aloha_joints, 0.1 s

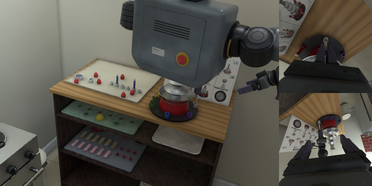R joints -53 116 19 126 -9 21 60, 376 -182 269, 7 76 -64, -100 9 0, 94. L joints 81 18 -109 88 -68 -8 -68, 462 78 114, 1 0 -100, -74 -67 0, 11. Torso joints 610. Base. Camera -896 -429 861, 73 48 -49, 58 -81 7
[1.409, 0.311, -1.903, 1.531, -1.184, -0.144, -1.188, 0.12, -0.933, 2.028, 0.329, 2.192, -0.149, 0.366, 1.040, 1.00, 0.610, 0.000, 0.000, 0.000]

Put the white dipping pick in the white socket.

[1.399, 0.308, -1.908, 1.524, -1.175, -0.151, -1.192, 0.00, -0.933, 2.028, 0.329, 2.192, -0.149, 0.366, 1.040, 1.00, 0.610, 0.000, 0.000, 0.000]
